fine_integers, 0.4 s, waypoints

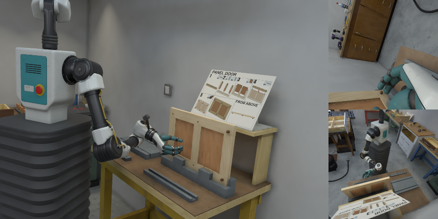R 255 -543 203, 34 -94 3, -79 -30 -54, 32, tips 15 23 124, 24 71 125, 6 71 125, -10 40 66, -22 39 60. Base. Camera -958 -892 607, 92 34 -19, 36 -93 8
25500,-54261,20348,12000,-14977,18626,3222,1500,2347,12442,2397,7060,12500,592,7077,12504,-1005,4021,6578,-2155,3944,5985,0,0,0

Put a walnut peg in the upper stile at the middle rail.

28369,-49439,16978,9098,-20891,18764,3229,1509,2308,12433,2395,7065,12498,590,7082,12500,-1015,4042,6530,-2129,3948,5997,-4,3,0
